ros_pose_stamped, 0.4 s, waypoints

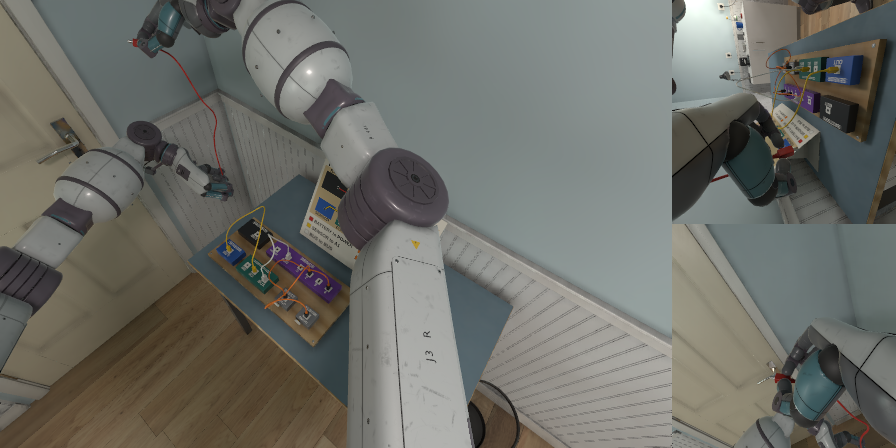R 810 372 619, -46 71 -53, 84 54 -1, 0, tips 26 42 133, 27 69 136, 9 56 78. L 850 303 208, 58 -58 -57, 74 66 8, 9, tips 24 -37 132, 26 -78 134, 9 -54 92. Base. Camera 233 -125 910, 60 9 -80, 18 -98 3
right_pose: {position: {x: 0.8098, y: 0.3718, z: 0.6186}, orientation: {x: -0.421, y: -0.767, z: -0.230, w: 0.426}}
right_gripper: {position: 0.0001}
right_thumb: {thumb_x: 0.0259, thumb_y: 0.0424, thumb_z: 0.1333}
right_index: {index_x: 0.0272, index_y: 0.0695, index_z: 0.1357}
right_middle: {middle_x: 0.0088, middle_y: 0.0564, middle_z: 0.0783}
left_pose: {position: {x: 0.8500, y: 0.3030, z: 0.2080}, orientation: {x: 0.379, y: 0.801, z: -0.156, w: 0.436}}
left_gripper: {position: 0.0089}
left_thumb: {thumb_x: 0.0245, thumb_y: -0.0368, thumb_z: 0.1322}
left_index: {index_x: 0.0264, index_y: -0.0779, index_z: 0.1340}
left_middle: {middle_x: 0.0087, middle_y: -0.0542, middle_z: 0.0916}
base: {forward: 0.0000, left: 0.0000, turn_left: 0.000}

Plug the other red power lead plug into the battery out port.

right_pose: {position: {x: 0.8098, y: 0.3717, z: 0.6186}, orientation: {x: -0.421, y: -0.767, z: -0.230, w: 0.426}}
right_gripper: {position: 0.0000}
right_thumb: {thumb_x: 0.0266, thumb_y: 0.0505, thumb_z: 0.1295}
right_index: {index_x: 0.0287, index_y: 0.0614, index_z: 0.1315}
right_middle: {middle_x: 0.0088, middle_y: 0.0563, middle_z: 0.0784}
left_pose: {position: {x: 0.8500, y: 0.3030, z: 0.2079}, orientation: {x: 0.379, y: 0.801, z: -0.156, w: 0.436}}
left_gripper: {position: 0.0022}
left_thumb: {thumb_x: 0.0241, thumb_y: -0.0413, thumb_z: 0.1334}
left_index: {index_x: 0.0274, index_y: -0.0711, index_z: 0.1355}
left_middle: {middle_x: 0.0091, middle_y: -0.0542, middle_z: 0.0926}
base: {forward: 0.0000, left: 0.0001, turn_left: 0.000}
